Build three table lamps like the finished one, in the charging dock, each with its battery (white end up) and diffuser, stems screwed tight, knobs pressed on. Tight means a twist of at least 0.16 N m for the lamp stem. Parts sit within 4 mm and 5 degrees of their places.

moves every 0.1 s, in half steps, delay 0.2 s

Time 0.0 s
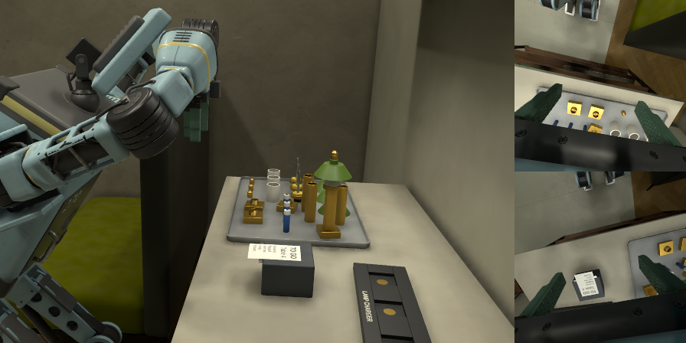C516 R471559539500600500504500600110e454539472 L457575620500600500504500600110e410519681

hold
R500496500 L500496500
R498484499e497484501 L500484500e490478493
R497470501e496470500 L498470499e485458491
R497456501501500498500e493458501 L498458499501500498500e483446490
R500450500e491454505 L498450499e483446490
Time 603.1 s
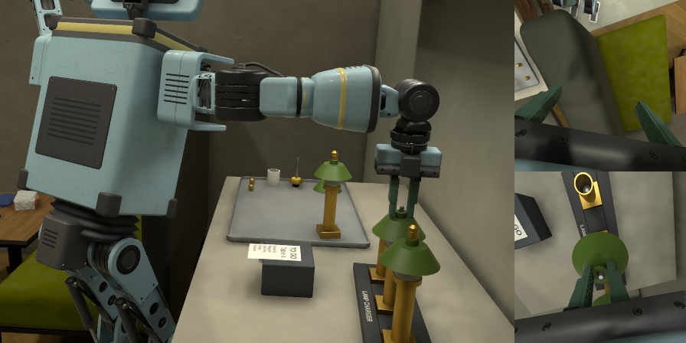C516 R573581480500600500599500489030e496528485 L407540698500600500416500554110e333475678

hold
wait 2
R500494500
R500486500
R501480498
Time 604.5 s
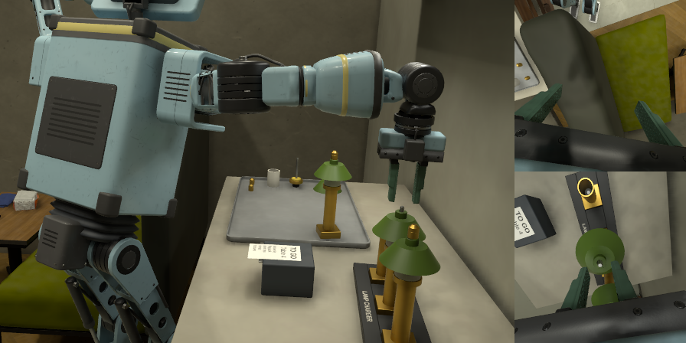C516 R573573480499600500599501489033e497524486 L407540698500600500416500554110e333475678

hold
R503500512500498500500
R504500529500494500500
R508498545498490499500
R511498558500488500500e508502502
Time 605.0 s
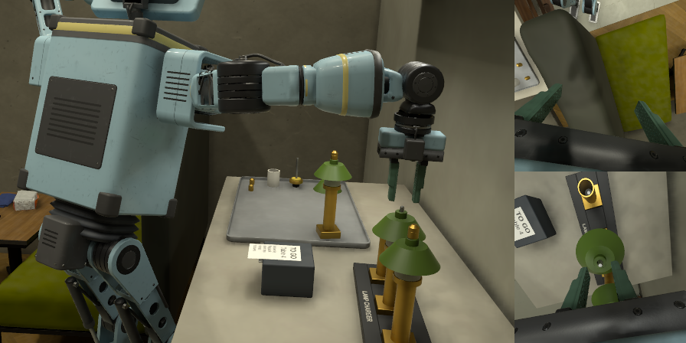C516 R574573482499600500600501490033e497524486 L407540698500600500416500554110e333475678

R511498571500486500500
R512498583500484500503
R514498593500482500500e525502512
R514496597500480500496
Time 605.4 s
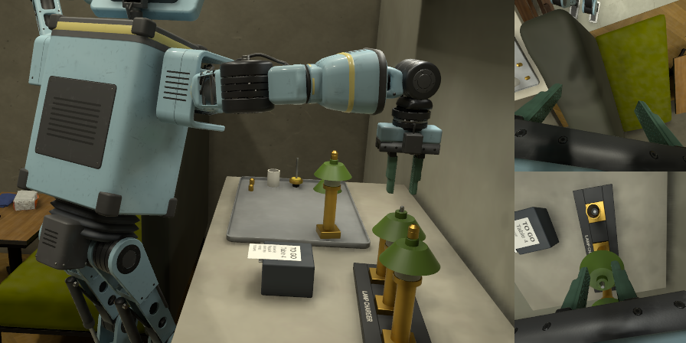C516 R576573495500600500600500500034e500523487 L407540698500600500416500554110e333475678

R512500598500480500500
R511502595502480501500
R511504600502478501500e543510518
R511504600501480498500
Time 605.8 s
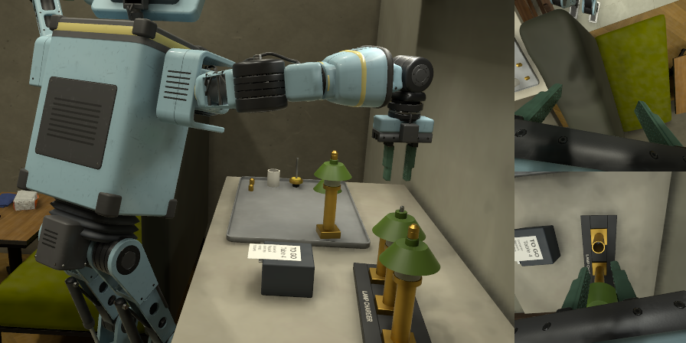C516 R578573516500600499599500514032e507523491 L407540698500600500416500554110e333475678

R508502601501480498500
R506502600500480500503
R509500599500480500500e556514537
R511502600502480501496
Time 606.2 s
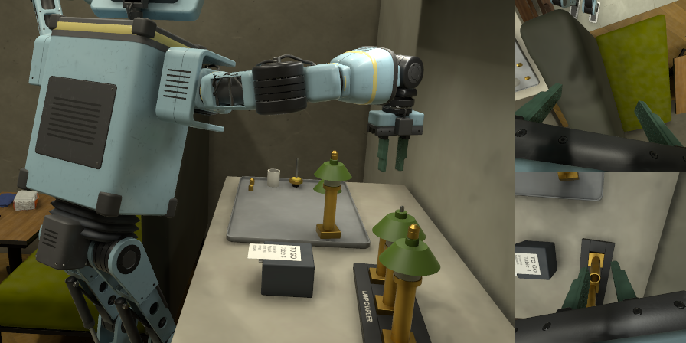C516 R580573538500600500596500529033e517525496 L407540698500600500416500554110e333475678

R508506596502480501500
R506508596500480500500
R506508597500480500500
R505506599500480500500
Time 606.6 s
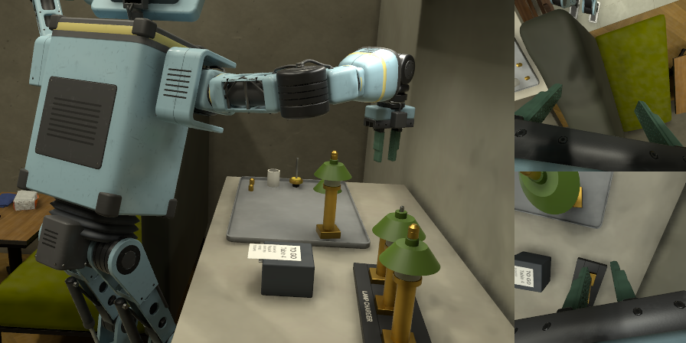C516 R582574559500600500590500544031e530528506 L407540698500600500416500554110e333475678

R506504597500480500500
R505506593501480498500
R505506584501482498500
R503504574500484500500
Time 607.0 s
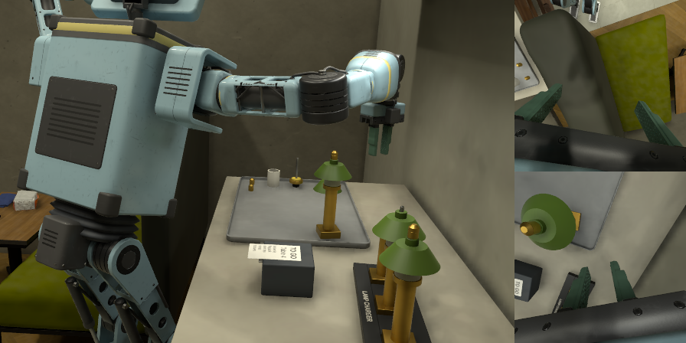C516 R583575580500600500582500557031e541533519 L407540698500600500416500554110e333475678

R502502563500488500500
R502502552500490500500
R502502538500492500500
R501500527
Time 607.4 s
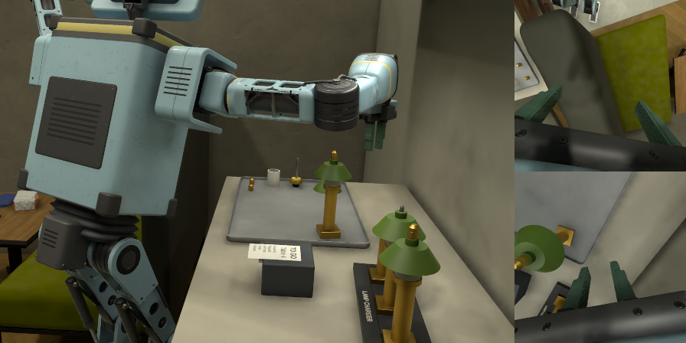C516 R584576595500600499576500565031e547538531 L407540698500600500416500554110e333475678

R500500513501498498500
hold
hold
R501500498
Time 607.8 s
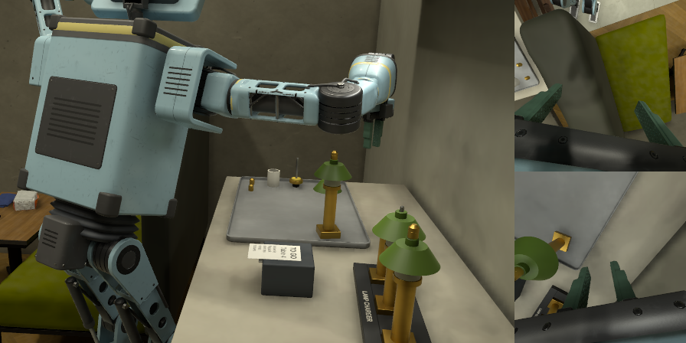C516 R584576600501600500574500568031e549539534 L407540698500600500416500554110e333475678

hold
hold
R499502502
R497504512502498501500
R489512528503494503500
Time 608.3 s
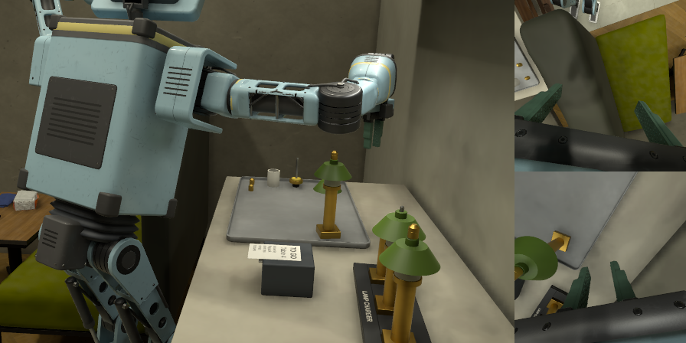C516 R584576600501600500574500568031e549539534 L407540698500600500416500554110e333475678

R480520548505490504500e510502527
R470526570505486504500
R458530586506484505500e515504549
R445538600508480506500
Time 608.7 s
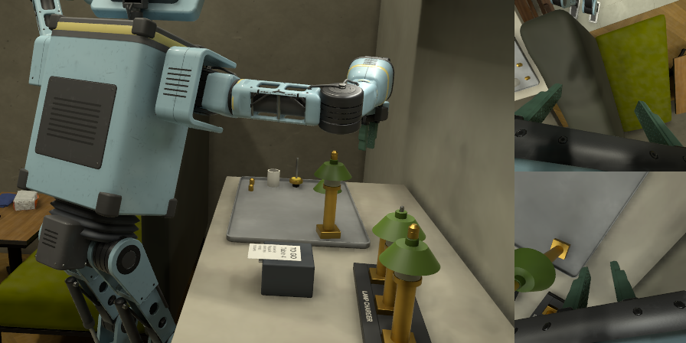C516 R580580610498600503569499573031e550540539 L407540698500600500416500554110e333475678

R433534612510476507500e515502567
R417538618509474509500e515498577
R404534621510474507500e511494585
R391534617508472506500e506490591
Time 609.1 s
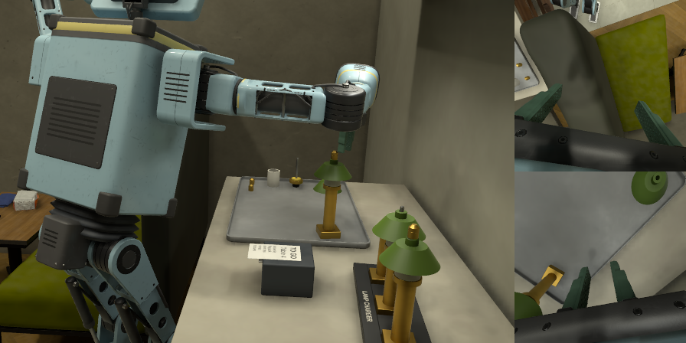C516 R565588633492599508556498583031e554541554 L407540698500600500416500554110e333475678

R382532611506472505500e499482597
R379532598505472504500e494476599
R377532584503472503500e488470598
R380534568500474500500e480466596
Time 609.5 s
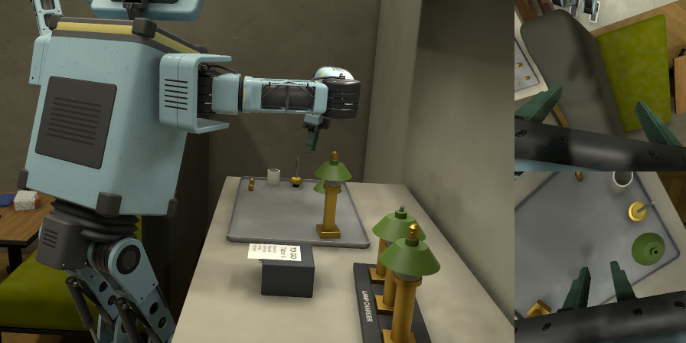C516 R540595657486599509537496593031e554537575 L407540698500600500416500554110e333475678

R388530556501476498500e472456593
R400532540499478497500e467454586
R415534527496480494500e463454580
R430530518497482492500e460452572
